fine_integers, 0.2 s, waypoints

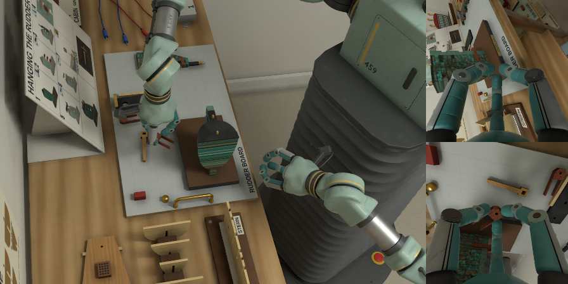R 520 -290 92, 1 0 -100, -70 -71 0, 22, tips 0 -21 146, 14 8 145, -17 10 146. L 346 -61 100, 6 -83 -55, -73 34 -60, 9, tips 0 12 146, 11 -6 147, -11 -6 147. Base. Camera 975 382 1215, -41 -42 -81, -80 60 9
51953,-29020,9230,-29050,11937,-130,2159,0,-2056,14575,1402,825,14460,-1696,977,14593,34566,-6134,10031,10332,-22863,12729,860,0,1227,14635,1064,-620,14655,-1067,-618,14654,0,0,0

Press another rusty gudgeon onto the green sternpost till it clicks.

45657,-31841,10975,-25942,17721,27,709,0,-1732,14453,1202,624,14360,-1296,477,14393,34571,-6145,10035,10339,-22861,12725,901,0,1301,14633,1037,-651,14649,-1042,-648,14649,0,3,3
